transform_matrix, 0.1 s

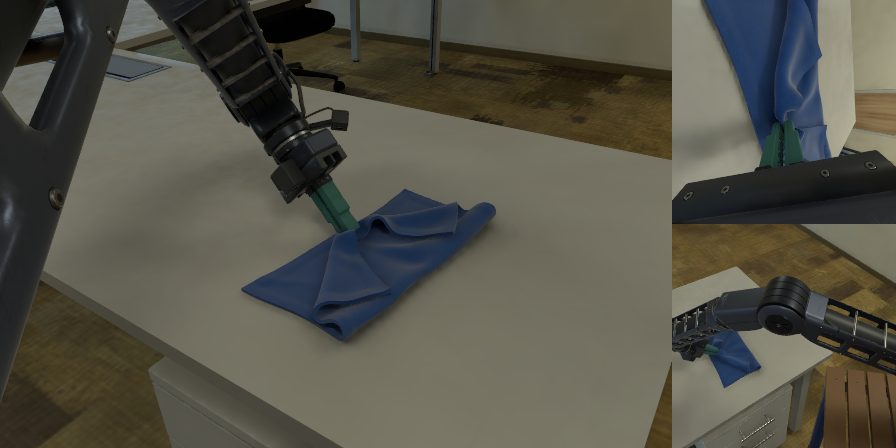R 360 714 28, 44 -57 -69, 42 -55 72, 4. Camera 262 68 441, 11 84 -53, 99 -16 -4
matrix: 0.792 0.424 0.438 0.360 0.610 -0.550 -0.571 0.714 -0.001 0.720 -0.694 0.028; gripper: 0.004

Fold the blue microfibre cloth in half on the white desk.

matrix: 0.792 0.426 0.437 0.360 0.610 -0.551 -0.569 0.714 -0.001 0.718 -0.696 0.029; gripper: 0.018
